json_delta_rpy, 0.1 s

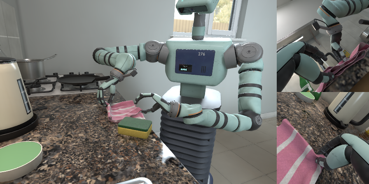R 477 -283 26, 15 13 -98, 80 -60 5, 0, tips 13 35 103, 18 48 105, 3 47 105. L 451 -146 32, 29 -86 -43, -14 40 -91, 31, tips 12 -18 104, 18 -61 106, 4 -61 105. Camera 1005 99 266, -87 -40 -28, -42 91 2

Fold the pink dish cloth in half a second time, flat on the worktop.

{"right": {"grip": 0.01}, "left": {"position": {"x": 2.0, "y": -0.7, "z": 1.5}}}
